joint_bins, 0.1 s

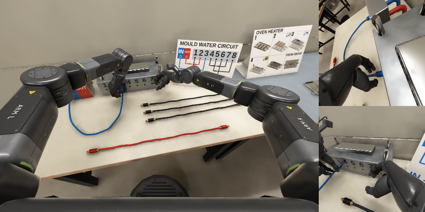R joints 72 24 -88 68 -93 27 -139, 606 13 89, -12 63 -76, 98 19 0, 34, tips 14 23 125, 24 71 125, 6 72 125, -10 40 66, -21 39 60. L joints 83 18 -99 50 -99 95 -27, 581 219 55, 15 -22 -96, 47 -84 26, 26, tips 15 -26 124, 24 -67 125, 6 -67 125, -10 -40 65, -21 -39 59. Torso joints 365. Base. Head 0 52. Camera 71 0 589, 61 0 -79, 0 -100 0

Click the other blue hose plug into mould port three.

128 128 128 128 128 128 128 89 128 128 128 128 128 128 128 128 128 128 128 128 128 128 128 128 128 128 128 128 128 128 48 128 128 128 128 128 128 128 128 128 128 128 128 128 128 128 128 128 128 128 128 128
